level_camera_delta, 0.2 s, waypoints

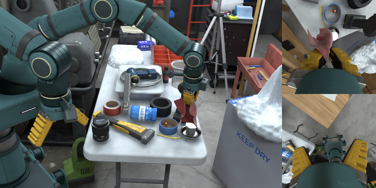R -181 447 554, 0 100 0, -72 0 -70, 87. L 217 562 930, 9 99 15, 51 -17 84, 0. Camera 772, 2 51 86, 100 -4 0

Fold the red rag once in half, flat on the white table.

R500500500 L499501500500500500499
